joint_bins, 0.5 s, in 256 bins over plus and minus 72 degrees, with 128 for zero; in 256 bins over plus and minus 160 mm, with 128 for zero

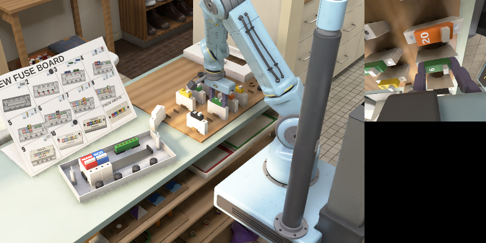R joints -26 31 -45 131 31 38 28, 427 -68 70, 0 -1 -100, -100 -1 0, 43. Torso joints 531. Base. Camera -423 960 948, 56 -58 -59, -72 -69 -1

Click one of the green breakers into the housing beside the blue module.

115 118 114 123 107 143 140 120 128 128 128 128
